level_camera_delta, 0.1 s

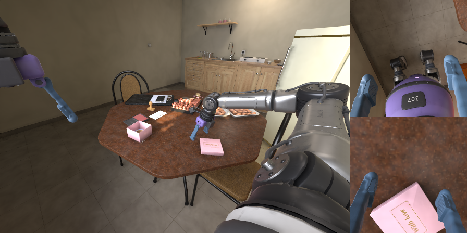R 129 430 601, -16 96 21, 80 0 61, 88. L -262 140 219, 0 100 0, 68 0 74, 100. Camera 492, 0 48 88, 100 0 0

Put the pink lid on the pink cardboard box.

R525504495499497500505 L500500500
